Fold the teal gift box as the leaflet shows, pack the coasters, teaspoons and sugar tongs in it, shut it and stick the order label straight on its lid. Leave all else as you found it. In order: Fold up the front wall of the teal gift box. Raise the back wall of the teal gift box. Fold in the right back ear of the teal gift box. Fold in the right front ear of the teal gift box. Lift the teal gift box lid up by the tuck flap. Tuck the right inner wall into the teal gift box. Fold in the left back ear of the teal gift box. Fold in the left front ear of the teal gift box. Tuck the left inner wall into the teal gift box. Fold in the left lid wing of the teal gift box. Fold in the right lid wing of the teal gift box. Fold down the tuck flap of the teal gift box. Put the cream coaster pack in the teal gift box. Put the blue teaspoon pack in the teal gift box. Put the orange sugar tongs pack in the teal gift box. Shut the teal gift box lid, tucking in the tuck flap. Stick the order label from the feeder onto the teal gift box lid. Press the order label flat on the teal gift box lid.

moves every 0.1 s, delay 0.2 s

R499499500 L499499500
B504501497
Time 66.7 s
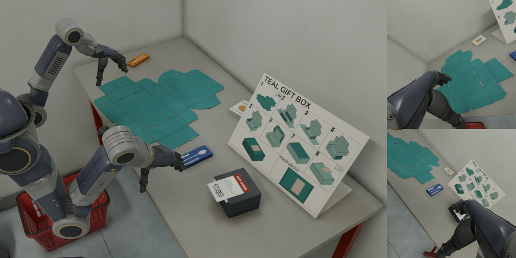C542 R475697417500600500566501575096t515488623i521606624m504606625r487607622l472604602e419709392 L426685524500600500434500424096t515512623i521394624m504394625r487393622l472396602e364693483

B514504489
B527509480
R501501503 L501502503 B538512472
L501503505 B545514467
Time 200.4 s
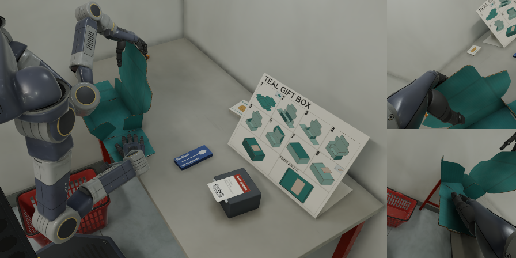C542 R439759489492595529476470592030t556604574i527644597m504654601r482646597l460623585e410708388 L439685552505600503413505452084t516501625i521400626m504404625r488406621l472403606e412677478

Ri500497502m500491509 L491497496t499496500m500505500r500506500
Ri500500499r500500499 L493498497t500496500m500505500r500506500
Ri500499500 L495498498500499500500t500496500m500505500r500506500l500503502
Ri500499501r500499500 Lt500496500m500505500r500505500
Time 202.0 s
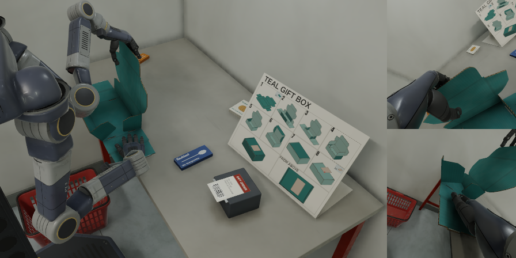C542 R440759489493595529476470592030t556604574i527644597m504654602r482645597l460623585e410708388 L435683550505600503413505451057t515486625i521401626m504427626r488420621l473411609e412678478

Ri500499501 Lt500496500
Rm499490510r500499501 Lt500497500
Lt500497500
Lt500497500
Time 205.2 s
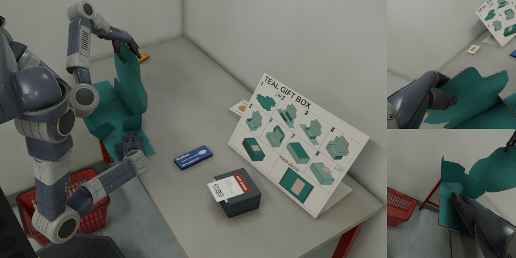C542 R439758489493595529476470592030t556604574i527644597m504653602r482645597l460623585e410708388 L435683550505600503413505451027t516456624i521401626m504427626r488419621l472410609e412678478

Lt505471479i500520502m500511496r500504500
Lt503480486i500514500m500515495r500506500l500502501
Lt502484489m501519494r500506500
Rm500489510 Li500502500r500497500l500501500
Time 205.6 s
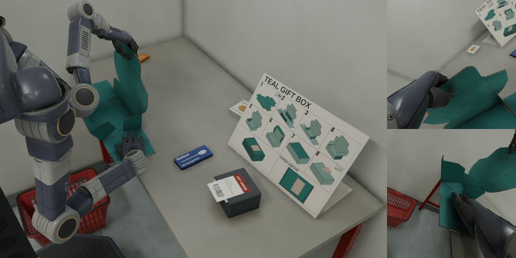C542 R439759489493595529476470592030t556604574i527644597m504653602r482645597l460623585e410708388 L435683550504600503413505451000t517438616i521420629m504427625r488419621l472412609e412678478

Lt503477488i500509496m501530491r500506499
Ll500499500
Rm500489511 Lt504476485i500506496r500506500l500497499
Lt506474482i500505498m504530488r500505500
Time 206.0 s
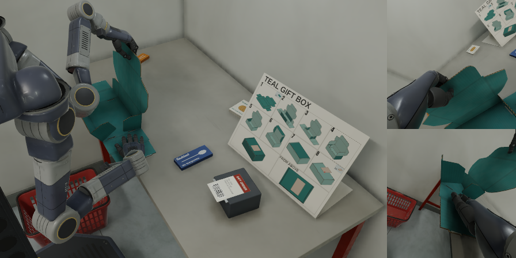C542 R439758489493595529476470592030t556604574i527644597m504653602r482645597l460623585e410708388 L435683550505600503413506451000t516439618i520427627m502429627r488424621l473415610e412678478

Lm505530487l499498499
Rm501490510 Lr500505499
Lt501475482m498531486
hold
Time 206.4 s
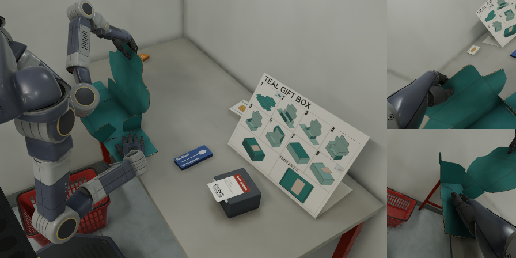C542 R440758489493595530476470592030t556604574i527644597m504653603r482645598l460623585e410708388 L435682550505600503413506452000t518438619i521426625m505430628r487428621l473414610e412678478

Rm501491510
L499503499499500501500
hold
Rm501492509 L500503500499501501500
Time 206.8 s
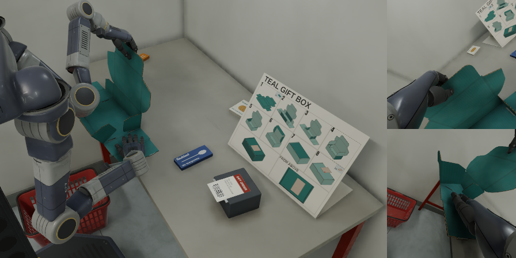C542 R440759489493595530476470592030t556604574i527644597m504653602r482645598l460623585e410708388 L435682550505600504413506452000t517438619i520426625m504430628r487429621l472414610e412678478

L501503501499503500500t503475483m502531485r501504500
Rm501492508 L501502502498504500500
Rm501490510 L501503502498504501500e504495504
Rm501491508 L502503502499504501500
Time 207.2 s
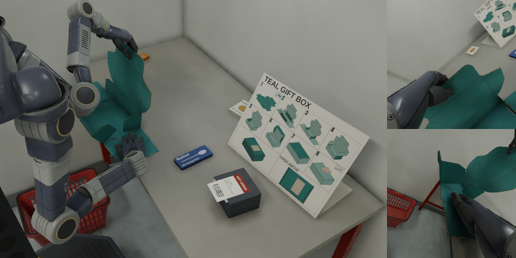C542 R440759489493595530476469592030t556604574i527644597m504653603r482645598l460623585e410708388 L436683550506600503411507455000t516438619i520426625m501431628r487430621l472415610e413677480

L503502501499505500500m505530484r500504499l500497499
L504502501499505500500
Rm501493506 L503502501499504501500
Rm501493506 L502502500499504501500
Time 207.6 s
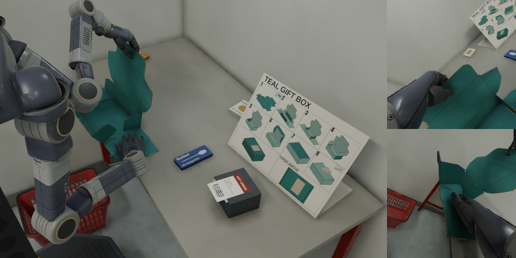C542 R440758489493595530476469592029t556604574i527644597m504652605r482645598l460623585e410708388 L437683551507600501408506462000t516438619i520425625m501432628r487432621l473415610e414675482

Rm501494505 L501502499499504501500
Rm501495504 L498502498
Rm501496503 L496502497499501501500
Rm501497501 L494502496499500502500i500508499m503530483r500501500
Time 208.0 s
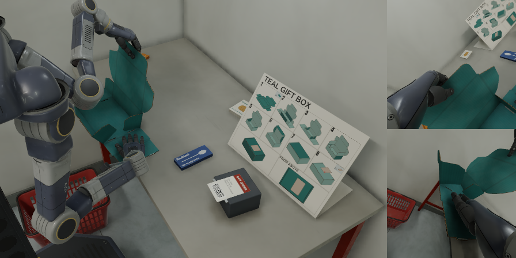C542 R440758489493595530476469592029t556604574i527644597m504652604r482645598l460623585e410708388 L438683552506600500406505467000t517438619i520425625m502433627r487433621l473415610e415674484

Rm501498500 L492502495
Rm501498500 L491502495499500502500
Rm501496502 L492502495499500503500
Rm501495504 L492502494499500503500
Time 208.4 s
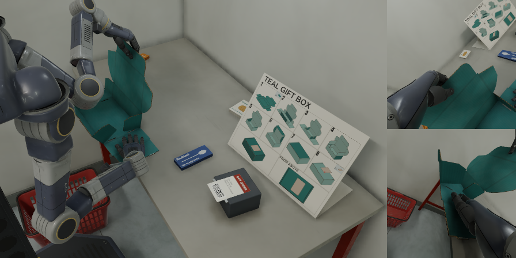C542 R440759489493595529476470592031t556604574i527644596m504654600r482645597l460623585e410708388 L435682550505600499406504468000t517438619i520425625m503433627r488433621l473415610e414675484

Rm501496503 L493502494499500503500t501476483m502530484
Rm501496504 L494503495
Ri500498502
Rm501496505 L497503497
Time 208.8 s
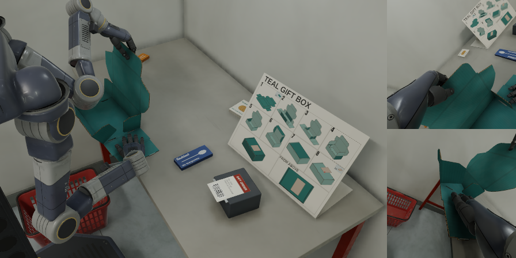C542 R440759489493596529476471593031t556604574i527644596m504654599r482646596l460623585e410708388 L433682549503600499405502468000t517438619i520425625m503432627r488434621l473415610e414675484

Rm501496506r501498502
hold
Rm501496506
Ri500498503m501495506r500498502
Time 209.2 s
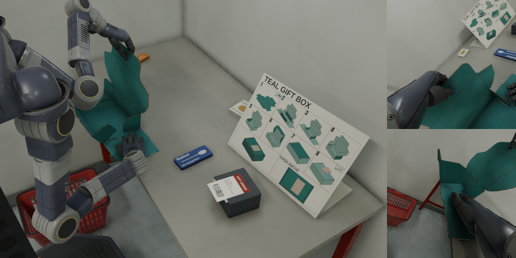C542 R440759489493596529476471593030t556604574i527644596m504654600r482645597l460623585e410708388 L432682548503600499405502468000t517438619i520425625m503432627r488434621l473415610e414675484

hold
Rm501495506r500498503 L499504499
Ri500499501r501498503 L498504500
Ri500498502m500495507 L497505502501500501500t500477484
L496506503
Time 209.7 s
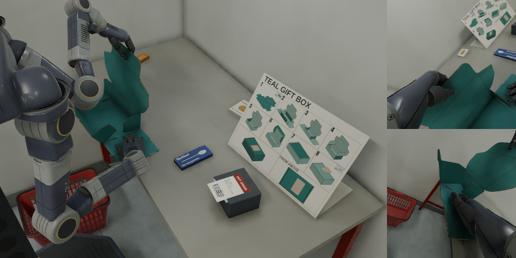C542 R440759489493595529476470592030t556604574i527644597m504654601r482645597l460623585e410708388 L432682548503600499405502468000t517438619i520425625m503432627r487434621l473414610e414675484

L496506503501500500500
Rm501496505 L496506502501500500500
Rm501496504 L496506502502500500500
Rm501496505 L496505500
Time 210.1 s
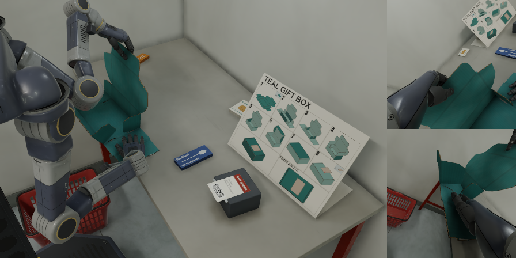C542 R440759489493595529476470592030t556604574i527643597m504654602r482645598l460623585e410708388 L431683550504600501405505469000t517438619i520425625m503433627r487434621l473414610e413676485

Ri500498501m500495506r500499501 L494505498501500501500
Rm500496504 L493505497500500501500
Rm500495506 L493504497e499501496
Ri500497503m500494506 L493504498500499501500
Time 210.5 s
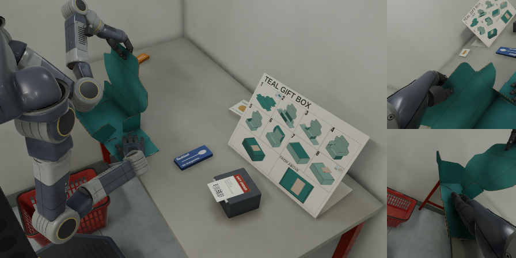C542 R440759489493595529476470592030t556604574i527643597m505654601r482645597l460623585e410708388 L430683550506600503405507470000t517438619i520425625m503432627r487434621l473414610e413678485

Ri500498502m500495505 L493505498
L493505497500499501500
L493505497t499478485
Rm501494506 L494505498
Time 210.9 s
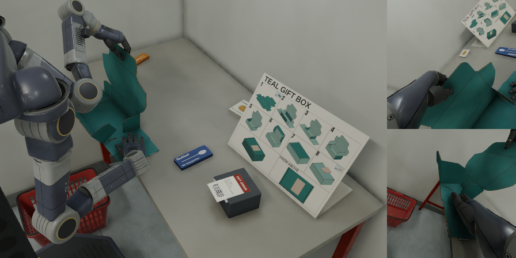C542 R440759489493595529476470592030t556604574i527643597m504654601r482645598l460623585e410708388 L428683549507600504405508470000t517437619i520425625m503432627r487434621l473414610e412678483

Ri500499502m501493506 L495505499
hold
Ri500498503m500493507 L496505500
Ri500498503m500495505
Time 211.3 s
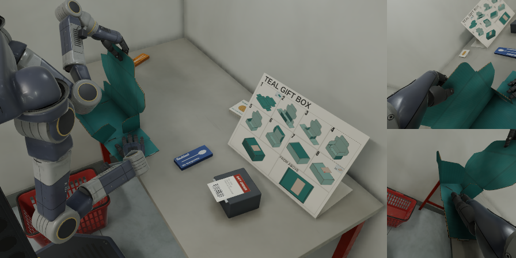C542 R440759489493595529476470592030t556604574i527643597m504654601r482645597l460623585e410708388 L427683548508600504405509470000t517438619i520425625m503432627r487434621l473414610e412678483

Ri500499502
hold
Rm501496505
Ri500500501
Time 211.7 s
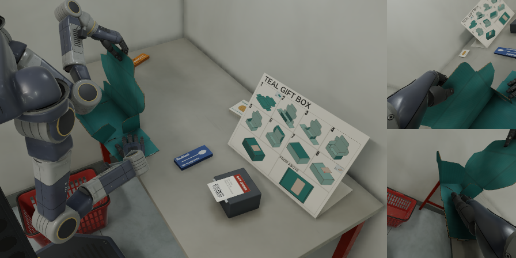C542 R440759489493595529476470592030t556604574i527644597m504654600r482645597l460623585e410708388 L427683547508600504405509470000t517438619i520425625m503432627r487434621l473414610e412678483

Rm501495506r501498502
Rm500494507
R499502499i500499501m500492509
R499501498498499499500i500498502 Lt499479485i501508499
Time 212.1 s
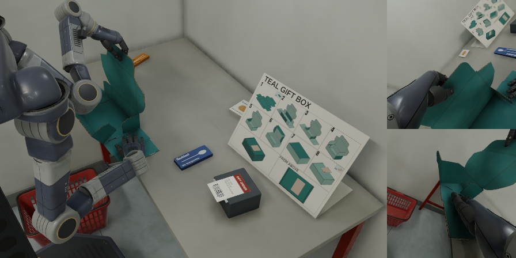C542 R440759489493596529476470592031t556604574i527644597m504654600r482645597l460623585e410708388 L427683547508600504405509470000t517438619i520425625m503432627r487434621l473414610e412678483

R500497497i500499500
R501492495499498498500r499500500
R499488494501498498500i500501498r499501499
R496485494504498497500i500503496m501497503 L497505500499499501500t498479486
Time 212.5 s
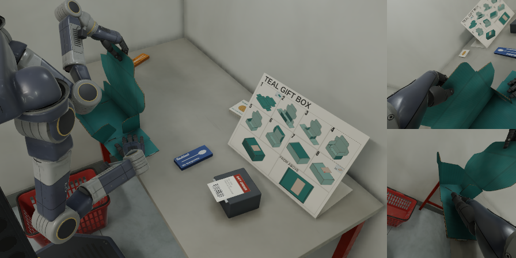C542 R440756488494595529474470592026t556604574i526640601m504648608r483643599l460623585e410708388 L427683548508600504405509470000t517438619i520425625m503432627r487434621l473414610e412678483

R492483493506498496500m500504496r500501499
R487482491508497495500m500506494
R482481490510497495500m500506494 Li500506499m502529484r500502500
R480481490512497495500e495487469
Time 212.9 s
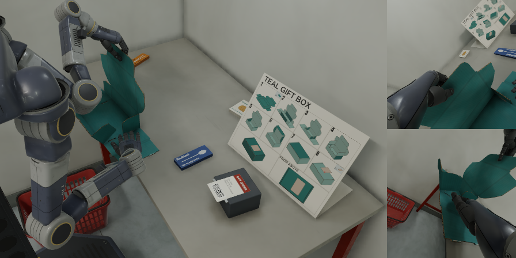C542 R437749485498593537469464588027t556604574i526640601m505650605r482645598l460623585e407705380 L427683548509600504405509470000t517438619i520425625m503433627r487434621l473414610e412678483

R480483491511498495500
R480488494509498495500 Lr500499500
R481494498507498496500
R481498501506498497500
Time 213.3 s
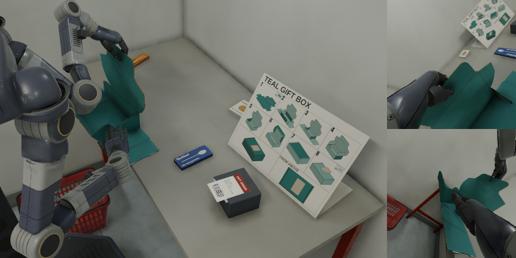C542 R428742482503585552462453580028t556604574i526640601m505653602r482645598l460623585e405699368 L427683548509600504405509470000t517438619i520425625m504432627r487434621l473413610e412678483

R481500503505498497500 Lt497479486r500501500
R482501505503498498500
R484502507502499499500
R486502508
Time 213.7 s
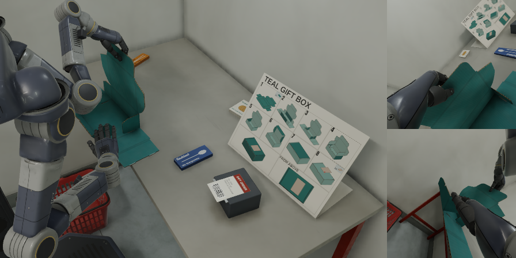C542 R421742483505582557459449576028t556604574i526641601m505653602r482645598l460623585e404697365 L427683548509600504405509470000t517438619i520425625m504432627r487434621l473413610e412678483

R488502508
R490502508499499501500
R495503507498498503500
R501503506498498504500
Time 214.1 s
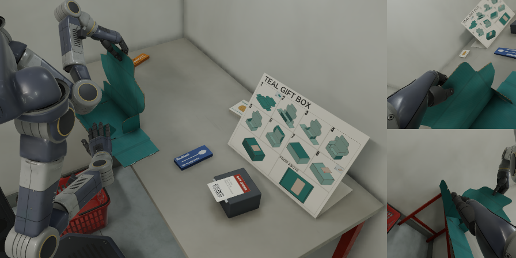C542 R416743487504582558458449575028t556604574i526641601m505653602r482645598l460623585e405698367 L427683548509600504405509470000t517438619i520425625m504432627r487434621l473413610e412678483

R504504505498497505500
R505505505497496505500 Lt497480486
R507504506496495506500
R507503506495495508500
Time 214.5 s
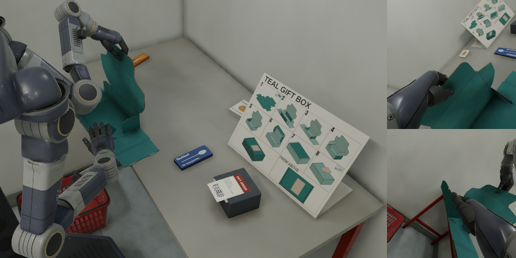C542 R417744489496584555458449575028t556604574i526641601m505653602r482645598l460623585e407701372 L427683548509600504405509470000t517438619i520425625m504432627r487434621l473413610e412678483

R507502505495494509500
R507503505495493510500
R507504505494493510500i501502497
R507504505493493510500i501502497
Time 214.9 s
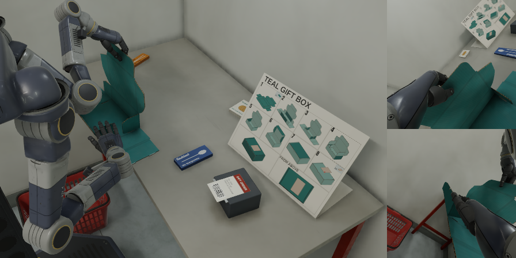C542 R420745491480585548458448575029t556604574i526642599m505653602r482645597l460623585e409706381 L427683548509600504405509470000t517438619i520425625m504432627r487434621l473413610e412678483

R507505504493493509500i500502497
R506505504494494509500i500502497
R505505503495495508500i499501497r501499502
R503504502496497505500i499500498
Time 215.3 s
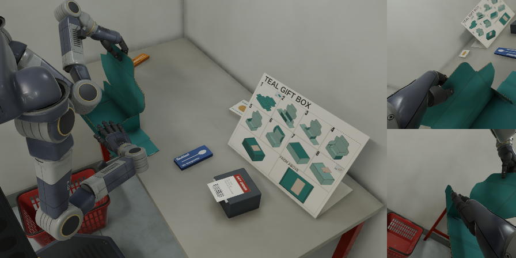C542 R422747493462585538458448575030t556604574i527644597m505653602r482645597l460623585e412709394 L427683548509600504405509470000t517438619i520425625m504432627r487434621l473413610e412678483

R502503501497498502500i499501497
Ri500500498
Ri500501496r501499501
Rr501498501
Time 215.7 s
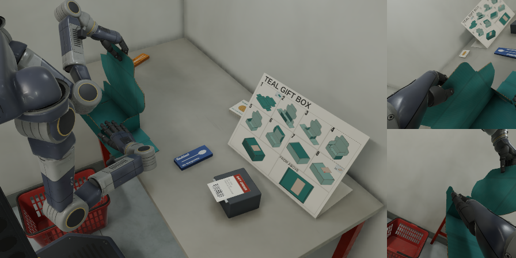C542 R423747494456583534459448575030t556604574i527644596m505653602r482646597l460623585e413710399 L427683548509600504405509470000t517438619i520425625m504432627r487434621l473413610e412678483

Ri500502496
Ri500499502r501498501
Rr501497502 Lt497481487i501507500
Rr501499501
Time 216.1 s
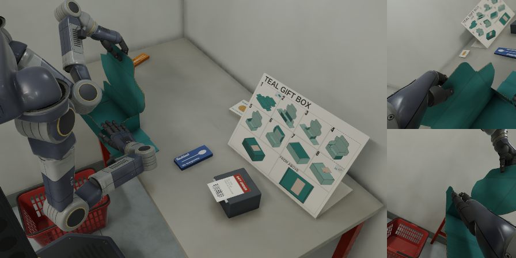C542 R423747494457583534459448575031t556604574i527646593m505653602r482646597l460623585e413710399 L427683548509600504405509470000t517438619i520425625m504432627r487434621l473413610e412678483

Ri500499502r501497502
R497502498499500498500r501499500 Lt497480486r500499500
R497501497500501497500r502498501
R497499495502504495500r502500498
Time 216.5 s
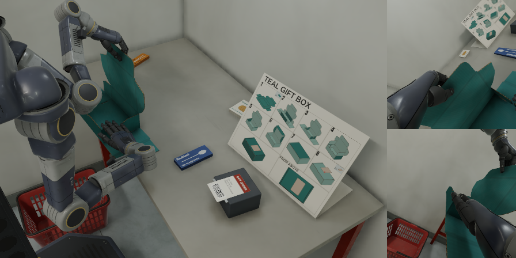C542 R423747494457584535459448575030t556604574i527644597m505653602r482645598l460623585e413710398 L427683548509600504405509469000t517438619i521425626m504432627r487434621l473413610e412678483

R497496492503506491500r502501497 Lt497480487i500507499r500501500
R496494489504508489500r502502495
R496493489505509489500r501503494
R499493487505509491500r499503495
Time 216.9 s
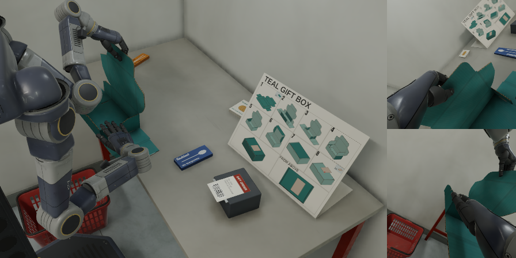C542 R423745491470586541460449576030t556604574i527644597m505653602r483645598l460623585e410708388 L427683548509600504405509469000t517438619i521425626m504432627r488434621l473413610e412678483

R502495483503509493500r499500501 Lt497479486r500499500
R504497479501510496500r499498504
R505499476500510499500e489485472
R507501474499510501500 Lr500501500
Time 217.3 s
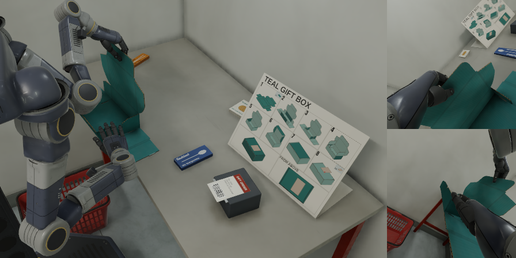C542 R425743484485586549466449579030t556604574i527644597m505653602r483646596l460623585e405702374 L427683548509600504405509469000t517438619i521425626m504432627r488433621l473413610e412678483

R507501473499509501500
R505504473499510501500
R501509472499512501500
R497512472500513501500 Lr500499500
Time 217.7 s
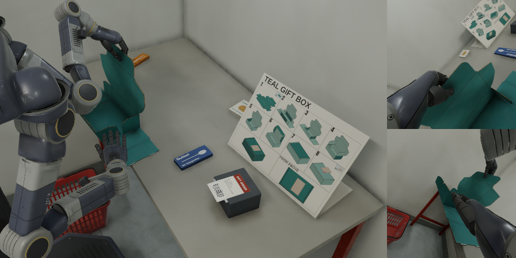C542 R428744472491587549479450584030t556604574i527644597m505653602r482645597l460623585e399695364 L427683548509600504405509469000t517438619i521425626m504432627r488434621l473413610e412678483

R495514473500514501500
R494516473500514501500
R494518472500514501500 Lr500501500
R495518473500514501500
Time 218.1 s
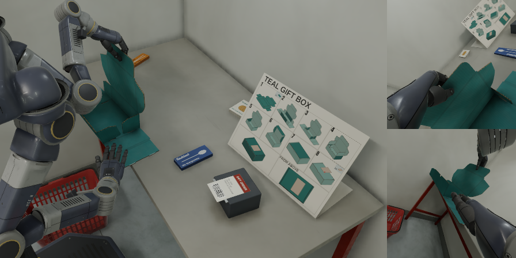C542 R427750460500587550498450587030t556604574i527644597m505653602r482645597l460623585e386686359 L427683548509600504405509469000t517438619i521425626m504432627r488433621l473413610e412678483

R495518475499513501500
R495519481499511500500 Lt498480486r500499500
R496521490500509500500
R498522496500507500500
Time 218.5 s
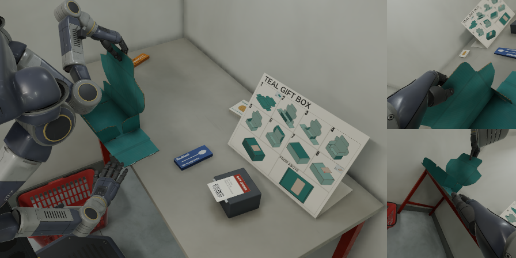C542 R426758449509587549516450585030t556604574i527644597m505653602r482645598l460623585e372680365 L427683548509600504405509469000t517438619i521425626m504432627r488434621l473413610e412678483

R498523500500506500500e496508515 Lr500501500
R498520502500505500500 Lr500502499
R499514505500503500500
R501507508
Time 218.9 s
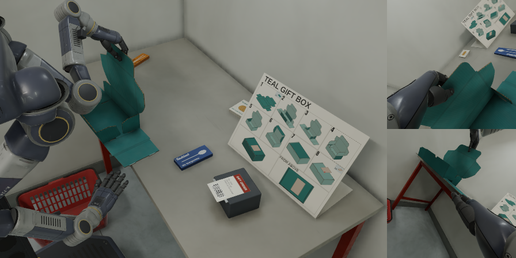C542 R425767448514587548524450583030t556604574i527644597m505653602r482645598l460623585e369683372 L427683548509600504405509469000t517438619i521425626m504432627r488434621l473413610e412678483

R503503510499501500500
R503500512 Lt497480487r500502499
R503499513500500500500
R503499513
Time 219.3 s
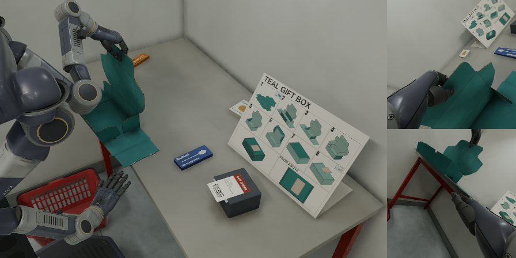C542 R426769452515587547526451583030t556604574i527644597m505653602r482645598l460623585e370685375 L427683548509600504405509469000t517438619i521425626m504432627r488434621l473413610e412678483

R503500512
R502500510
R502500506
R501499504
